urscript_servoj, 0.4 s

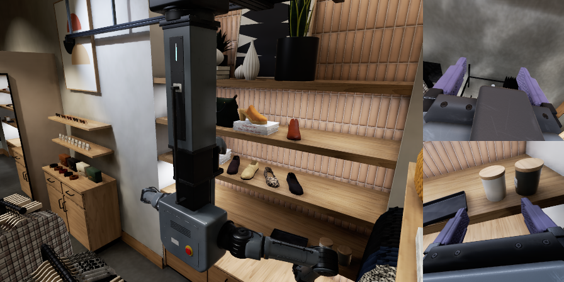R joints 89 66 -144 105 45 -38 -95, 583 -412 91, 96 -6 -26, -7 -100 0, 94. L joints 40 71 -62 124 -81 -23 137, 314 341 -7, 0 0 -100, 0 -100 0, 94. Torso joints 521. Base. Camera -749 -739 1131, 74 62 -27, 64 -76 0
servoj([1.5491, 1.1599, -2.5184, 1.8388, 0.7911, -0.6613, -1.6567]) # right
rq_move(0) # right
servoj([0.7016, 1.2466, -1.0801, 2.1684, -1.4188, -0.4000, 2.3956]) # left
rq_move(0) # left
set_torso([0.521])
set_base([0.000, 0.000, 0.0000])

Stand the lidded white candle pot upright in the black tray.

servoj([1.4416, 1.1273, -2.3698, 1.7424, 0.7162, -0.6449, -1.6133]) # right
rq_move(11) # right
servoj([0.6994, 1.2455, -1.0813, 2.1651, -1.4155, -0.4025, 2.3921]) # left
set_torso([0.522])
